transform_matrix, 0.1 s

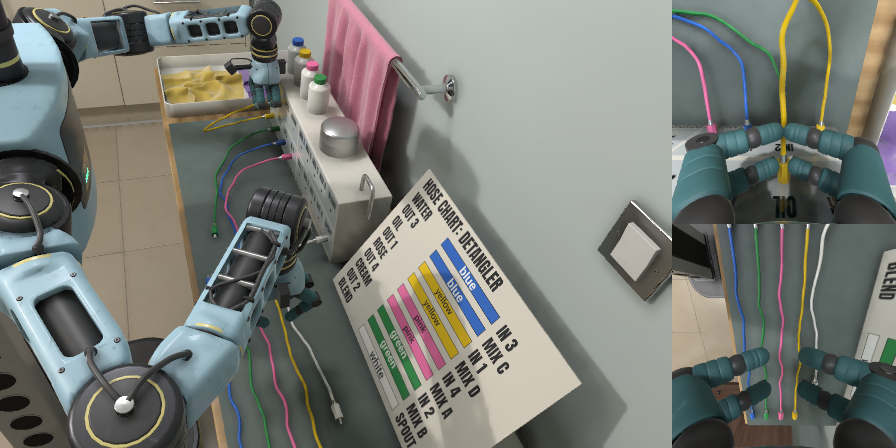R 363 -261 907, 0 0 -100, 100 0 0, 24, tips 19 -20 109, 19 20 109, -19 20 109, -19 -20 109. L 501 345 901, 0 0 -100, 3 100 0, 0, tips 19 7 110, 19 -8 110, -19 -12 108, -19 12 108. Base. Camera 224 -723 1590, 31 65 -69, 93 -34 10
right matrix: 0.001 1.000 0.001 0.363 1.000 -0.001 -0.002 -0.261 -0.002 0.001 -1.000 0.907; gripper: 0.024; thumb: 0.019 -0.020 0.109; index: 0.019 0.020 0.109; middle: -0.019 0.020 0.109; ring: -0.019 -0.020 0.109
left matrix: -1.000 0.025 0.002 0.501 0.025 1.000 -0.002 0.345 -0.002 -0.002 -1.000 0.901; gripper: 0.000; thumb: 0.019 0.007 0.110; index: 0.019 -0.008 0.110; middle: -0.019 -0.012 0.108; ring: -0.019 0.012 0.108
base: 0.000 0.000 0.000

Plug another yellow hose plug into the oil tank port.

right matrix: 0.001 1.000 0.001 0.363 1.000 -0.001 -0.001 -0.261 -0.001 0.001 -1.000 0.907; index: 0.019 0.021 0.109; middle: -0.019 0.021 0.109; ring: -0.019 -0.021 0.109
left matrix: -1.000 0.027 0.001 0.500 0.027 1.000 -0.002 0.345 -0.001 -0.002 -1.000 0.900; gripper: 0.017; thumb: 0.019 0.018 0.109; index: 0.019 -0.018 0.109; middle: -0.019 -0.019 0.109; ring: -0.019 0.019 0.109
